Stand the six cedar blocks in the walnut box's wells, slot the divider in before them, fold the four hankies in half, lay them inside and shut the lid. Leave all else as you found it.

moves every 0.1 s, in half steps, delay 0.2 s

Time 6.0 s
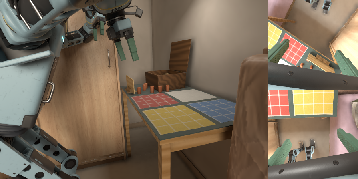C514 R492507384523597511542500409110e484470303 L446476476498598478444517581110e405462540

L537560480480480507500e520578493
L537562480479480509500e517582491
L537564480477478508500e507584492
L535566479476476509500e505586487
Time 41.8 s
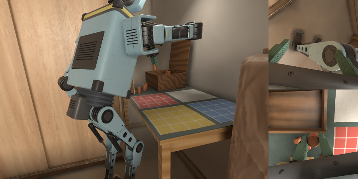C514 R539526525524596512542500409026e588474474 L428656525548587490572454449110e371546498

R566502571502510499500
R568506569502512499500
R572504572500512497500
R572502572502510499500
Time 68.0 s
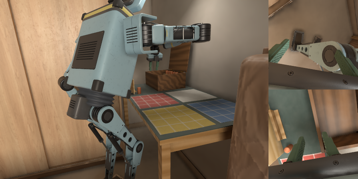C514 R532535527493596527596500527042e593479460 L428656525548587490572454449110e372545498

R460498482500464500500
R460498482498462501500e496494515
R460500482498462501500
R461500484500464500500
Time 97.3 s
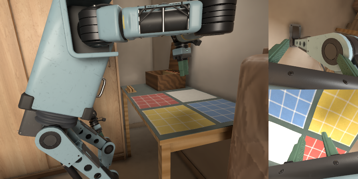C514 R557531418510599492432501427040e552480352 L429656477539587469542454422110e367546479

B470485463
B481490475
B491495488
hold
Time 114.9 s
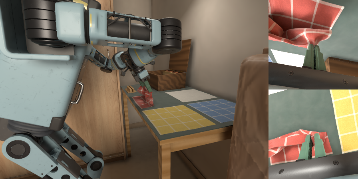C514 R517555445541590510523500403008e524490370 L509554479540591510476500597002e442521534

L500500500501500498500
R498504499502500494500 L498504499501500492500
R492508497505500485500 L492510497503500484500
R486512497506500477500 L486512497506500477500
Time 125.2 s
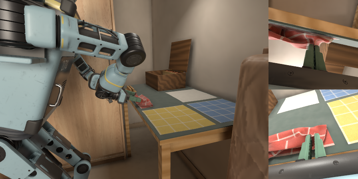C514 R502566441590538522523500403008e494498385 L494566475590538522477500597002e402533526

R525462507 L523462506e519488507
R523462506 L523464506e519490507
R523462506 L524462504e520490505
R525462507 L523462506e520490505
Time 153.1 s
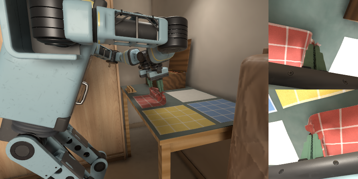C514 R533557448520598505405520477002e528489369 L522559489520598505595480523002e454505536

R479496495502500488500 L482496496504500489500e479492512
R480508495503500486500 L482508496503500486500
R479516495503500484500 L482514498503500484500
R479516495504500482500 L480514497504500482500
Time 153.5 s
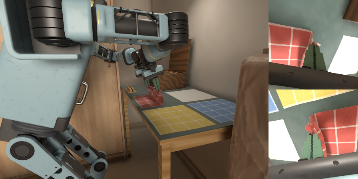C514 R528554446528596507407529478002e529486369 L518557488528596507593471522002e449504539

R479516495504500482500 L480514495506500483500
R480516497504500482500 L480514495506500483500
R478518497504500482500 L480514495504500482500
R479516495504500482500 L480514495504500482500
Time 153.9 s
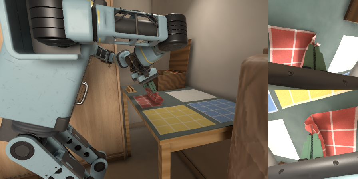C514 R524558445540591509411541479002e528487370 L514560487540591510589459521002e443505540

R479514495503500484500 L480514495504500482500
R479514495503500484500 L481512494503500484500
R480514495505500487500 L482512496502500488500
R482516496503500491500 L482514496503500491500
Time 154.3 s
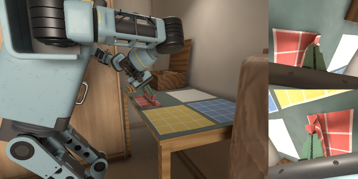C514 R519561445551585512417553480002e527489374 L510563486551585513582447520002e437507541

R484516497501500492500 L485514495503500492500
R482514496501500492500 L485514495503500492500
R482514496503500492500 L486514497503500492500
R482514496503500492500 L485514499503500492500
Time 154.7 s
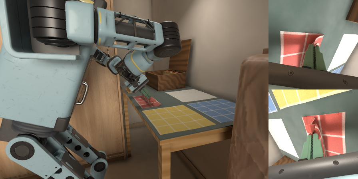C514 R515564444558580514422559481002e525492377 L506565485557581514579441519002e433509541

R482514496501500492500 L486514497501500492500
R482516496501500492500 L484514497501500492500
R482516496503500492500 L486514497503500492500
R485516495502500494500 L486512497503500492500
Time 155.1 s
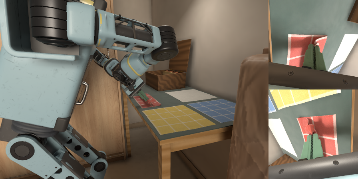C514 R511567443562577515425564482002e523494380 L503568484562577515575436518002e430510541

R491510497
R498504499501500498500
hold
R500500500
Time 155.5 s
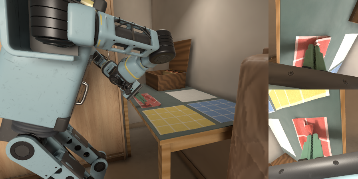C514 R509570442565574516428567483002e521497382 L501570484565574516572433518002e428512541

R500498500500500500507 L500500500500500500506
R500498500499500502500 L500500500499500502500
R499498497499500502507 L499498497499500502511
R499496496499500504500 L499496497499500502500
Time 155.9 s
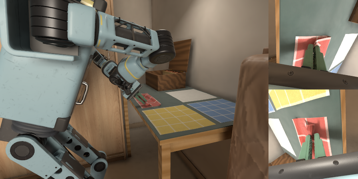C514 R509570442565574516428567483008e521497382 L501570484565574516572433518007e428512541

R501496496499500504507 L499496497499500504507
R501496498 L499496497
R499494497499500504506 L499494496499500504506
R499488489497500509500 L502490488499500510500
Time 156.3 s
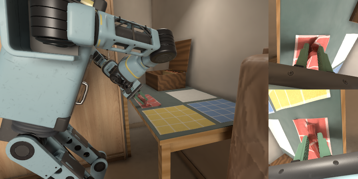C514 R509569441563576515426565482022e522497381 L501570484563576516574435518021e428512541

R500484481497500516506 L502484482497500516506
R502482475495500520500 L502482475495500520500
R504480476495500520506 L500482475495500521506e542496495
R503480478495500520500 L502480475495500520500
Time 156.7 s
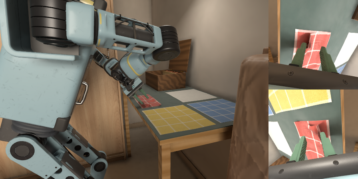C514 R509566439557581514421558481034e524495377 L501567481557581514579442519033e432512540

R504482476495500521500e517478462 L504480476495500520500
R510480465494500523500 L510480470494500523500
R519476456494500523500 L517478463493500525500
R521476450493500525500 L521474458493500525500
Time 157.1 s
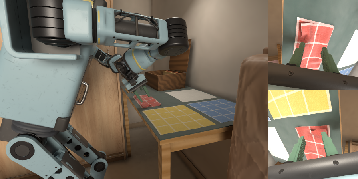C514 R509562433543589511413545479040e528491369 L501563475544589511587455521039e441512538

R521476450493500525500 L521474457493500525500
R523474451493500527500 L521476457493500525500
R522476455493500525500 L520478460494500523500
R514484471497500516500 L512486477497500516500
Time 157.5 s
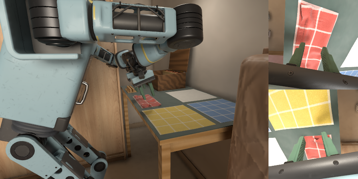C514 R514557423526596506406527477040e532486354 L505558466526596506594473523039e455513533

hold
R500500500 L500500500
hold
R506502496500500500504 L506502496500500500504
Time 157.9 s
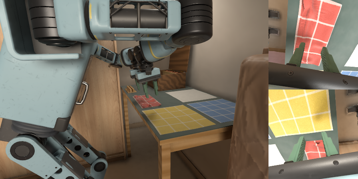C514 R516554418517599505404517477040e534484344 L508555462517599504596483523039e463513528

R534510476499500502500 L531508477499500504500
R564520456498500506500 L557516456498500506500
R578524446497500508500 L571520446499500508500
R580522445497500508500 L573522447499500508500
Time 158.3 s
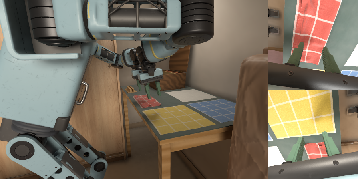C514 R521555415516599504404516477044e534484342 L512556459515599504596484523043e466514525

R578518444497500508500e494498443 L573520447498500506500
R578516444499500508503e492496449 L573520447498500506500
R578516444499500508500 L576520446498500506503
R579518442498500506495 L576518446498500506500
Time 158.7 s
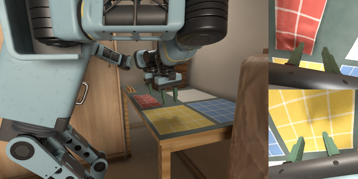C514 R538560403510600502403510476044e533485328 L528561447509600503597491523043e479516512

R577522442498502506500 L575522447498500506500
R577520442497502508500 L575522447498500506494
R576520439497500508500 L574520449498500506500
R572520444498500506500 L571518452498500506500
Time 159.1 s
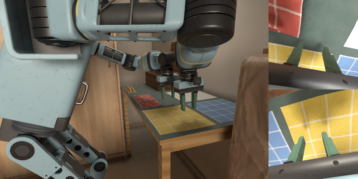C514 R555564390504600501403504477041e531486320 L544565436503600501597496524046e489516495

R546530465 L544526471
R517534489500500500500 L517532489
R499524502 L500524500
L499508502
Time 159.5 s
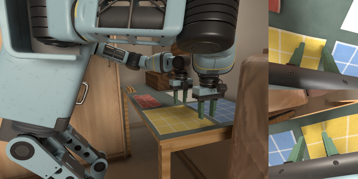C514 R567570381500600500403500477041e530489318 L555570427499600501597501524040e496513477

hold
hold
R500504500 L500504500
R500510500 L499510502
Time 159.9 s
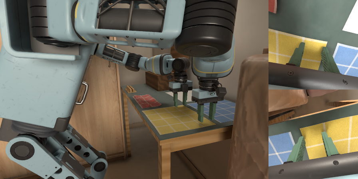C514 R567572381500600500403500477041e530491318 L555572428500600500597500523040e496514477

R500514500 L500512500
R500512500 L501512498
R500508500
R500504500500500500495 L501506498498500499495
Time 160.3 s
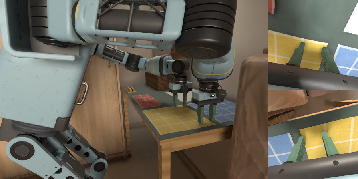C514 R567574381501600500403501477041e530492319 L555574428500600501597500523040e495515476

R498502499 L499506497
R496502499500500500494 L497506497500500500492
R494502498 L496506499
R496502499499500502495 L496506499500500500496
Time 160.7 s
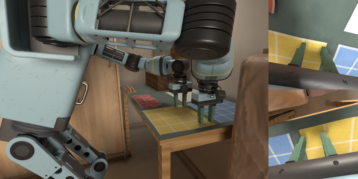C514 R566574381501600500403501477031e530493319 L555574428500600500597500523031e495515476

R494502498 L494506498
R494502498500500500496 L494506500500500500495
L492506499e500498506
R494502498500500500495 L494506498500500500495
